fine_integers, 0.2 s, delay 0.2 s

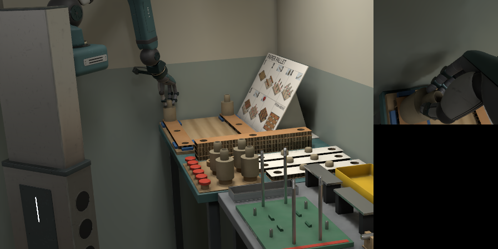R 576 -32 89, 0 0 -100, 100 -9 0, 19, tips 15 28 124, 21 60 126, 4 63 125. Base. Camera -1253 -1202 563, 83 49 -25, 50 -87 -6
57622,-3225,8877,-23226,-21155,-22,1850,1491,2813,12431,2075,6029,12574,362,6298,12531,0,0,0

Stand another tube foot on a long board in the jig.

56816,-4296,11717,-23488,-20846,-14,4908,1488,1362,12422,2071,7839,12566,366,7786,12525,-1,-1,-6
